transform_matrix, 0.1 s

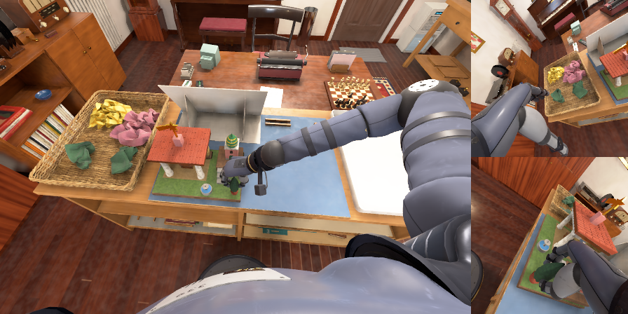R 407 -67 110, -2 3 -100, 42 91 2, 25, tips 15 24 124, 24 66 125, 6 64 125, -10 43 56, -22 42 51. L 398 463 464, 0 0 -100, -100 0 0, 96, tips 15 12 123, 21 -106 124, 4 -106 125, -13 -107 122, -28 -104 102. Base. Head -11 56. Camera 120 -14 715, 55 -11 -83, -20 -98 0
right matrix: -0.909 0.417 -0.016 0.407 0.416 0.909 0.027 -0.067 0.026 0.018 -1.000 0.110; gripper: 0.025; thumb: 0.015 0.024 0.124; index: 0.024 0.066 0.125; middle: 0.006 0.064 0.125; ring: -0.010 0.043 0.056; little: -0.022 0.042 0.051
left matrix: -0.001 -1.000 0.000 0.398 -1.000 0.001 -0.001 0.463 0.001 0.000 -1.000 0.464; gripper: 0.096; thumb: 0.015 0.012 0.123; index: 0.021 -0.106 0.124; middle: 0.004 -0.106 0.125; ring: -0.013 -0.107 0.122; little: -0.028 -0.104 0.102
base: 0.000 0.000 0.000
head: -0.200 0.979

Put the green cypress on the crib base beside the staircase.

right matrix: -0.909 0.417 -0.015 0.407 0.416 0.909 0.027 -0.067 0.025 0.018 -1.000 0.107; gripper: 0.011; thumb: 0.016 0.036 0.121; index: 0.022 0.059 0.124; middle: 0.006 0.061 0.124; little: -0.021 0.041 0.051
